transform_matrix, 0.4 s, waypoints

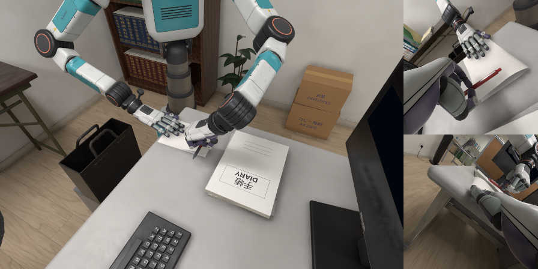R 311 -140 656, 22 24 -95, 65 69 32, 26, tips 55 104 74, 27 140 92, 4 150 97, -17 141 93, -40 121 81. L 500 -49 740, 0 0 -100, 67 74 0, 0, tips 18 -37 104, 19 -55 103, 7 -33 70, -8 -28 64, -17 -31 57. Camera 947 -186 1273, -67 21 -71, 31 95 -2
right matrix: -0.729 0.649 0.216 0.311 0.684 0.688 0.242 -0.140 0.009 0.325 -0.946 0.656; gripper: 0.026; thumb: 0.055 0.104 0.074; index: 0.027 0.140 0.092; middle: 0.004 0.150 0.097; ring: -0.017 0.141 0.093; little: -0.040 0.121 0.081
left matrix: -0.744 0.668 0.002 0.500 0.668 0.744 0.002 -0.049 0.000 0.003 -1.000 0.740; gripper: 0.000; thumb: 0.018 -0.037 0.104; index: 0.019 -0.055 0.103; middle: 0.007 -0.033 0.070; ring: -0.008 -0.028 0.064; little: -0.017 -0.031 0.057

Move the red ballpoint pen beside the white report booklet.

right matrix: -0.730 0.657 0.188 0.309 0.683 0.695 0.222 -0.141 0.015 0.291 -0.957 0.650; gripper: 0.011; middle: 0.005 0.136 0.110; ring: -0.018 0.141 0.094; little: -0.040 0.120 0.082
left matrix: -0.753 0.658 0.004 0.501 0.658 0.753 0.002 -0.048 -0.001 0.004 -1.000 0.707; thumb: 0.018 -0.044 0.100; index: 0.021 -0.049 0.099; ring: -0.008 -0.029 0.064; little: -0.017 -0.031 0.058
